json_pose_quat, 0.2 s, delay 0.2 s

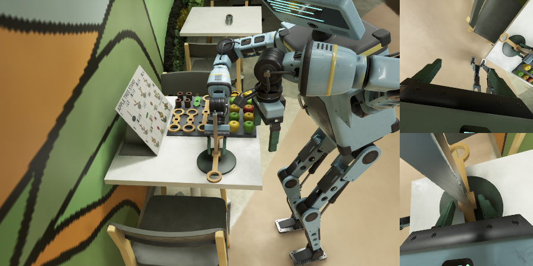R 485 -44 784, 20 64 -74, 95 -30 0, 54. L 435 350 1177, 0 0 -100, 0 -100 0, 110. Base. Camera 726 1023 1749, -12 -78 -61, -98 20 -5
{"right": {"position": [0.485, -0.044, 0.784], "rotation": [0.213, -0.753, -0.552, -0.287], "gripper": 0.054}, "left": {"position": [0.435, 0.350, 1.177], "rotation": [0.000, 1.000, 0.001, 0.000], "gripper": 0.110}, "base": [0.000, 0.000, 0.000]}

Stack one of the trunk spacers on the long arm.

{"right": {"position": [0.478, -0.079, 0.808], "rotation": [0.209, -0.761, -0.542, -0.290], "gripper": 0.048}, "left": {"position": [0.435, 0.350, 1.176]}}
